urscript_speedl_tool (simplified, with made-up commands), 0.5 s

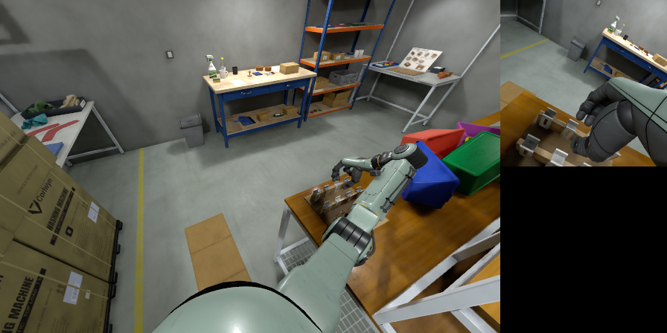R 396 580 511, -15 99 -5, -39 -2 92, 30, tips 19 31 148, 31 80 150, 8 81 150, -13 48 79. Base. Head -10 43. Camera 733, -1 68 73, 100 2 0

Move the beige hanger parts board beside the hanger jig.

speedl(in_tool([-0.038, -0.058, 0.083, 0.02, -0.33, -0.03]), a=5)
rq_move(189)
set_thumb([0.000, 0.000, 0.000])
set_index([0.000, 0.000, 0.000])
set_middle([0.000, 0.000, 0.000])
set_ring([0.000, 0.000, 0.000])
set_base([0.000, 0.000, 0.000])
set_head([0.00, 0.00])
